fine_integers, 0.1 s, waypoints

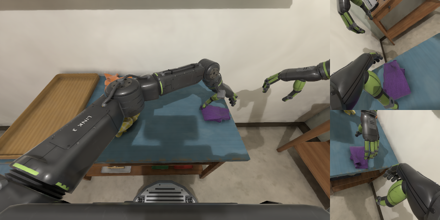R 476 -473 924, 0 0 -100, 71 71 0, 60, tips 15 9 124, 21 84 125, 4 84 125, -13 85 122, -28 86 109. L 478 -257 843, 0 0 -100, -13 99 0, 96, tips 15 24 116, 21 -117 117, 3 -118 119, -13 -118 114, -28 -115 94. Base. Head 0 51. Camera 98 -4 1290, 62 0 -78, 0 -100 0
47617,-47294,92353,-12039,-28973,-51,5978,1489,936,12447,2088,8394,12500,367,8435,12521,-1256,8451,12155,-2798,8639,10928,47803,-25723,84337,-2065,31339,37,9600,1466,2415,11648,2105,-11680,11740,350,-11770,11860,-1300,-11822,11400,-2810,-11525,9398,0,0,0,17,8985

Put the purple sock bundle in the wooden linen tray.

47628,-47208,92321,-11839,-29081,-1,5900,1463,947,12444,2084,8374,12501,371,8417,12525,-1246,8319,12158,-2785,8603,10929,47779,-25743,84246,-2063,31351,38,9580,1501,2514,11638,2100,-11844,11683,357,-11793,11843,-1293,-11848,11380,-2800,-11576,9408,-33,0,-1,17,8968
